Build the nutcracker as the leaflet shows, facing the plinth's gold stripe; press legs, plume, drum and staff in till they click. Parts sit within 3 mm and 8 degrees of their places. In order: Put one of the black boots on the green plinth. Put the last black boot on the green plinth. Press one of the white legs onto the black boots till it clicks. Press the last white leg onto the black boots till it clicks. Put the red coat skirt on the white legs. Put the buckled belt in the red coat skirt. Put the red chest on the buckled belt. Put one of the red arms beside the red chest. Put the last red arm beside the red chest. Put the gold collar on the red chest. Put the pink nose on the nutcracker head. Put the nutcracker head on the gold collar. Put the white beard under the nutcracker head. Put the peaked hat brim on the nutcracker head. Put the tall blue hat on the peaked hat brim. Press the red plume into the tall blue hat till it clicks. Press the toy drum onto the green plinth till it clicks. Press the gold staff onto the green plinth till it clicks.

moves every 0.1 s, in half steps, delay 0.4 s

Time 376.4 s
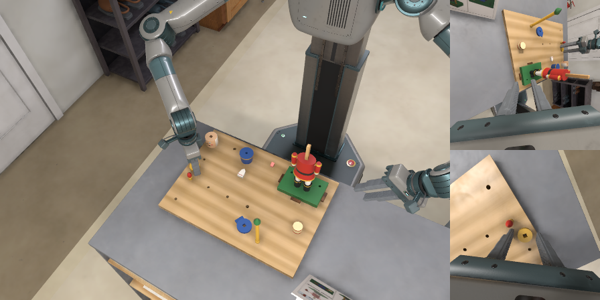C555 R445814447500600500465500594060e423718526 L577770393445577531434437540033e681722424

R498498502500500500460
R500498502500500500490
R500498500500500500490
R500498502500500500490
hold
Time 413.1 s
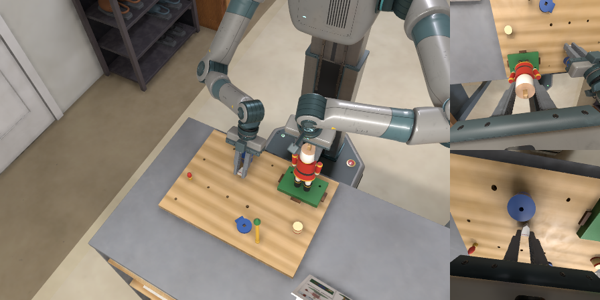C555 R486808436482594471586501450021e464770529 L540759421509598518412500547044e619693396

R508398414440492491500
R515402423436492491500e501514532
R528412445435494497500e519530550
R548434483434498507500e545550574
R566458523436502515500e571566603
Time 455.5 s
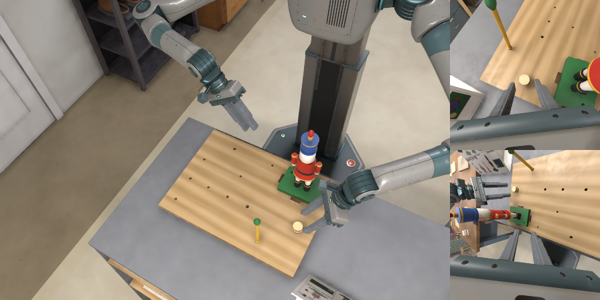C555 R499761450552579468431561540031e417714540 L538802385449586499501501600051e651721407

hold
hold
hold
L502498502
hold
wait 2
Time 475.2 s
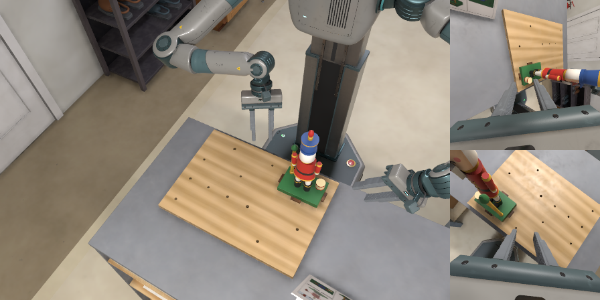C555 R508780452500594465400500501045e433729515 L577770393445577531434436540045e684703419

done
